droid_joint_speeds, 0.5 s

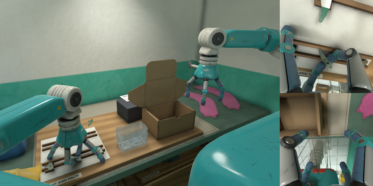R joints 115 58 -79 106 -63 91 31, 416 -146 164, 0 0 -100, -74 -67 0, 100, tips 0 -57 123, 57 0 123, 0 57 123, -57 0 123. L joints 77 74 -64 105 -85 90 16, 472 330 21, 0 0 -100, 85 -53 0, 10, tips 0 12 110, 86 0 116, 0 -12 110, -84 0 117. Torso joints 296. Base. Camera 3 352 415, 82 -44 -37, -47 -88 0

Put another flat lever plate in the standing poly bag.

[0.00, 0.00, 0.00, 0.00, 0.00, 0.00, 0.00, 0.20, 0.000, 0.000, 0.000, 0.000, 0.000, 0.000, 0.000, 0.000, 0.000, 0.000, 0.000, 0.000, 0.01, 0.01, 0.01, 0.00, 0.01, 0.01, 0.00, 1.00, 0.000, -0.002, -0.001, -0.005, 0.000, 0.004, 0.000, 0.000, 0.000, 0.007, 0.000, 0.004, 0.000, 0.000, 0.000, 0.000]
